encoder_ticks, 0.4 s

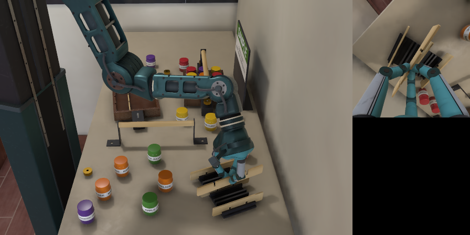R joints 1 15 84 -30 -71 -129, 512 -57 918, 0 0 -100, -66 75 0, 0, tips 0 -11 153, 5 3 152, -5 3 151. Torso joints 834. Base. Camera 608 -783 1632, -26 77 -59, 95 31 -1
2056,2214,2999,1707,1238,577,0,0,-11,153,5,3,152,-5,3,151,834,0,0,2048

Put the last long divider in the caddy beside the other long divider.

1959,2093,3274,1741,1119,461,41,0,21,130,-29,-16,118,28,-16,118,834,0,0,2048
